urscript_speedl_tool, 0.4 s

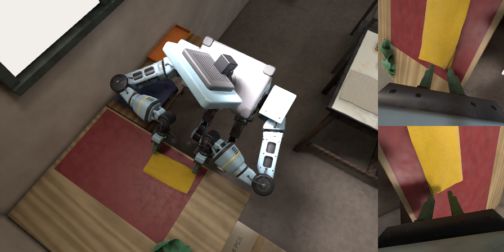R -180 1314 498, -33 85 -42, -41 -53 -74, 33. L 34 1312 387, -32 82 -47, 40 57 72, 33. Base. Camera 1364, 0 90 44, 100 0 0

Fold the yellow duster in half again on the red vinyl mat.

speedl(in_tool([-0.004, 0.040, -0.053, 0.24, -0.01, -0.01]), a=5) # right
rq_move(178) # right
speedl(in_tool([0.001, -0.039, -0.055, -0.20, 0.01, 0.01]), a=5) # left
rq_move(179) # left
set_base([0.000, 0.000, 0.000])
